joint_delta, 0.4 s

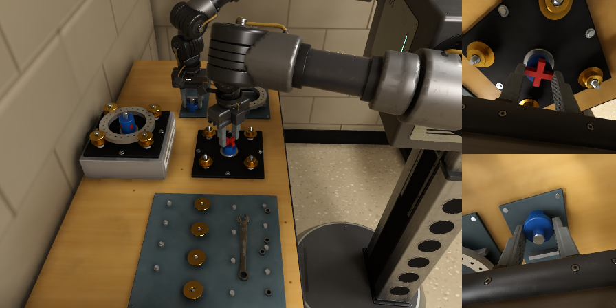R joints 90 18 -118 66 -64 11 -131, 620 -232 24, 0 0 -100, 100 3 0, 39. L joints 94 -7 -113 85 -67 5 141, 479 -32 55, 0 0 -100, -66 -75 0, 39. Torso joints 737. Base. Camera 399 752 727, 7 -73 -68, -100 -10 0

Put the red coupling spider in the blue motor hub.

R500500500499500500500461 L494499497495503496497497 B500500500
